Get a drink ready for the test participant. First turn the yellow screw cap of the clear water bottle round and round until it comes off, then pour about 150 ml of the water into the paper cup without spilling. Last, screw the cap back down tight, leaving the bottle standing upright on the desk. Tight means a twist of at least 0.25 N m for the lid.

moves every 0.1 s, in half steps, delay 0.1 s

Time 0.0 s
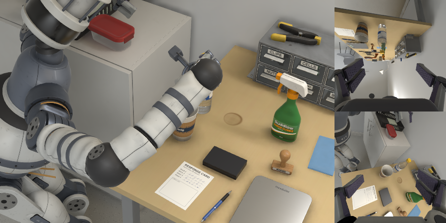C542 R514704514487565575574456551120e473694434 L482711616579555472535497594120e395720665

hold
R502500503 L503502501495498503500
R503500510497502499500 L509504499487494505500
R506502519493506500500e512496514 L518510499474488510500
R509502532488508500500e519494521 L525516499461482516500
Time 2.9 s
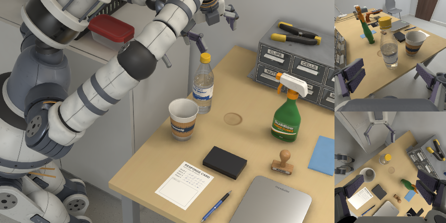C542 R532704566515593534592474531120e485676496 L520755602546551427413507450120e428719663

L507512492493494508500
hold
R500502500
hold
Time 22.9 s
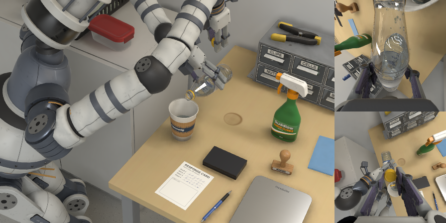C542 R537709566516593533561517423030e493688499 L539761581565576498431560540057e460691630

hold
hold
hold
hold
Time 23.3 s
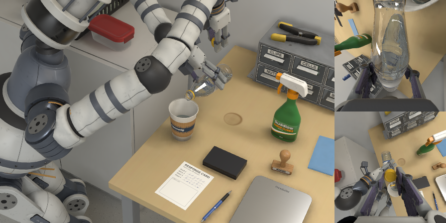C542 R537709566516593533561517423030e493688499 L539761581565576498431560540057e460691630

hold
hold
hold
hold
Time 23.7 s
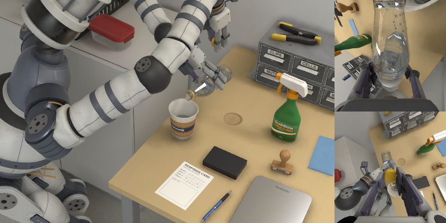C542 R537709566516593533561517423030e493688499 L539761581565576498431560540057e460691630

hold
hold
hold
hold
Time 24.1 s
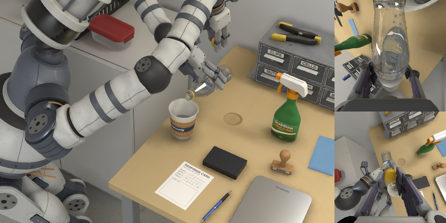C542 R537709566516593533561517423030e493688498 L539761581565576498431560540057e460691630

hold
hold
hold
hold
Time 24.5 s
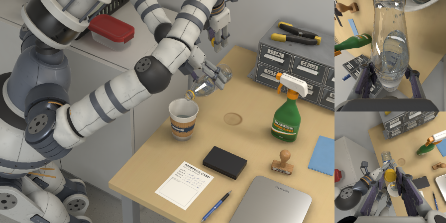C542 R537709566516593533561517423030e493688499 L539761581565576498431560540057e460691630

hold
hold
L499506498496500505500
L499510498487500510500
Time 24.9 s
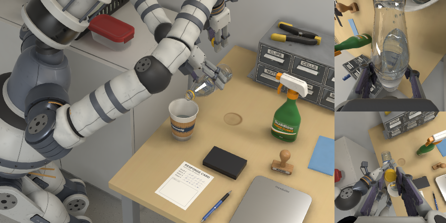C542 R537709566516593533561517423030e493688499 L539761581565576498431560540057e460691630

L498510501478498515500
L499506503472498516500
L503498505470496515500
L506494510470494515500
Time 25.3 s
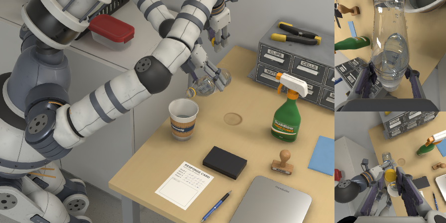C542 R537709566516593533561517423030e493688498 L538763581557581488425558532057e460695633

L506490510470494515500
L506490510469494513500
L506490510470492515500
L506492510470492515500
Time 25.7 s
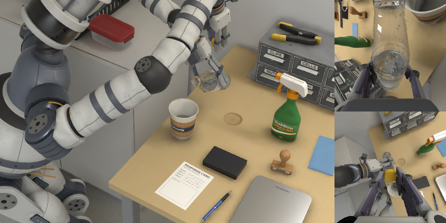C542 R537709566516593534561517423030e494688498 L540762583549583471418554516057e458701639

L507494508470492515500
L507494508471492517500
R497506506 L506494506472490516500
R493512511 L506496503472490516500
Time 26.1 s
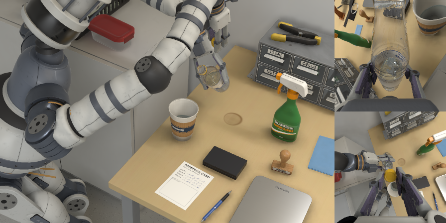C542 R537709567516593533561517423030e493688498 L541761585541580456411545500057e458708642

R490522519 L506498503472490516500
R491528521 L506498503473490518500
R493530520e511520503 L504498502478490515500
R496528516 L503498501482492513500
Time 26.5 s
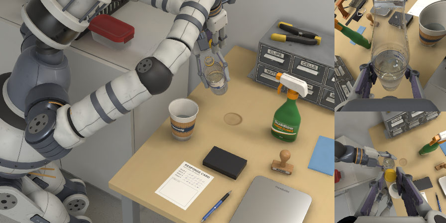C542 R535713570516593533561517423030e494689499 L542760585534575443406532486057e459713642

R500522512 L503498501489496509500
R500516507 L503500501493498504500
R500510504 L500500500497498502500
R501506502
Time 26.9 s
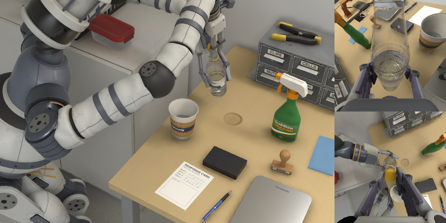C542 R535718573516593533561517423030e496692499 L543760586532571437405525480057e460716642

hold
hold
hold
hold
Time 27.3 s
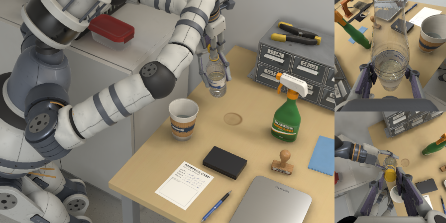C542 R535719573516593533561517423030e496693499 L543760586532571437405524479057e460716642

hold
hold
hold
hold
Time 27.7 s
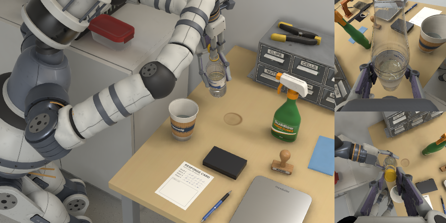C542 R535719573516593533561517423030e496693499 L543760586532571437405524479057e460716642

hold
hold
R501506502
R501514506
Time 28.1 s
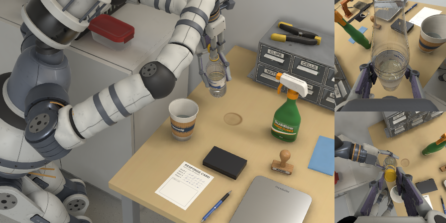C542 R535719573516593533561517423030e496693499 L543760586532571437405524479057e460716642

R503524510
R503528510
R505526509
R504520507
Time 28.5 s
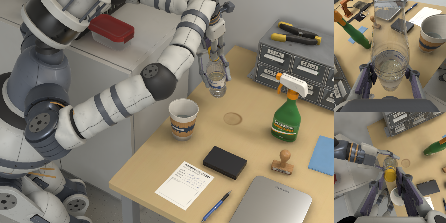C542 R536723574516593533561517423030e497694500 L543760586532571437405524479057e460716642

R503516505
R501510502
hold
R500502500
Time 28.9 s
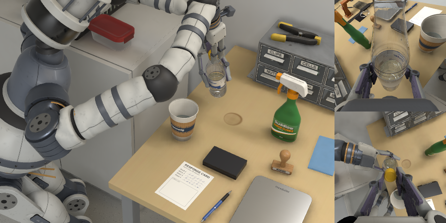C542 R536726576516593533561517423030e497696500 L543760586532571437405524479057e460716642

hold
hold
hold
R500502500502520508500
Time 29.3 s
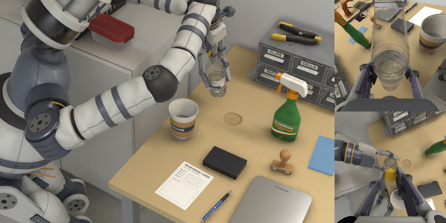C542 R536726575516593533561517423030e497696500 L543760586532571437405524479057e460716642

R500502500507544517500
R500502500513574527500e502498503
R500502500515596535500
R500502500517608538500
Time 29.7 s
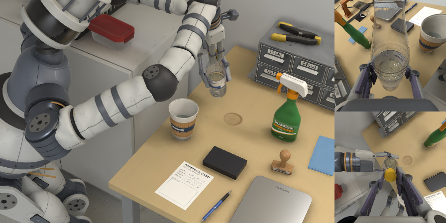C542 R536726575516593534535526410030e497695500 L543760586532571437405524479057e460716642

R498502501517610538500e498496501
R500502500517608538500
R500504500517606538500
R500502500518608540500
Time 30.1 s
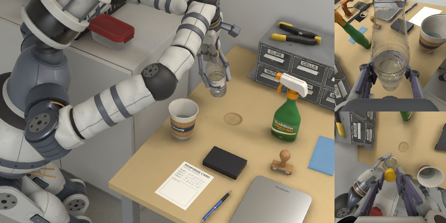C542 R536726576516593533457537418030e497694500 L543760585532571437405524479057e460716642

R498502501518610540500e498496501
R498502501518610540500
R500504500518610540500
R500502500518608540500
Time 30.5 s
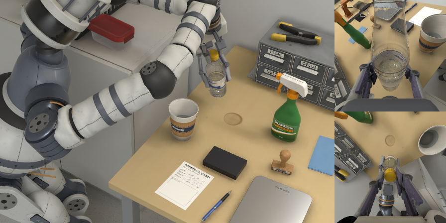C542 R536727576516593533405524479030e496693500 L543760586532571437405524479057e460716642

R500502500518608540500e497496499
R498502501517608538500
R498504501517608538500
R498502501518608540500e495490503
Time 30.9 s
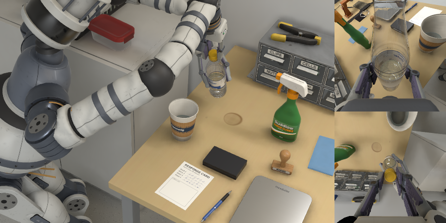C542 R536727576516593533415496553030e495691500 L543760586532571437405524479057e460716642

R500502500518608540500
R500502500518608540500e498494504
R498502501517606538500
R498504501516600537500
